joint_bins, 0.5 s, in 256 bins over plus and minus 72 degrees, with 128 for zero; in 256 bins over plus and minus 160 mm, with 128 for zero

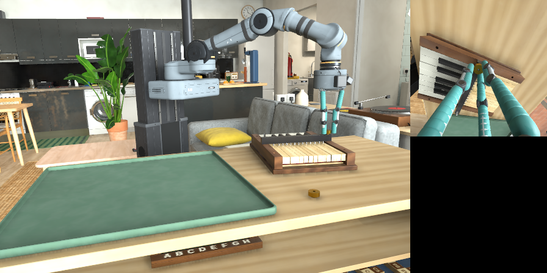R joints 1 -13 65 52 -21 75 57, 705 106 92, 0 0 -100, 91 42 0, 25. Torso joints 793. Base. Camera 1149 -894 303, -71 68 -21, 70 72 -4

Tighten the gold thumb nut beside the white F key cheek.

126 130 128 128 128 128 147 30 128 128 128 128
